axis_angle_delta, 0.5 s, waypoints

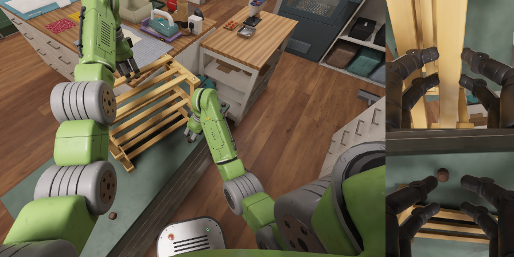R 505 -98 132, 12 12 -99, -67 74 1, 25, tips 18 -21 146, 18 20 146, -18 21 147, -18 -21 147. L 680 130 356, 0 0 -100, 87 49 0, 21, tips 18 18 145, 18 -19 146, -18 -19 146, -18 18 146. Base. Camera 104 -13 804, 54 -10 -84, -19 -98 0

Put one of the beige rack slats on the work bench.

right position: 0.0 0.0 0.0; gripper: 2.5; thumb: 0.0 0.0 0.0; index: 0.0 0.0 0.0; middle: 0.0 0.0 0.0; ring: 0.0 0.0 0.0
left position: -2.7 6.9 5.5; rotation: -0.17 -0.37 -0.91 14.5; gripper: 0.6; thumb: 0.0 -2.8 -1.5; index: 0.0 3.9 -2.3; middle: 0.0 3.9 -2.3; ring: 0.0 -3.9 -2.3
base: 0.0 0.0 0.0
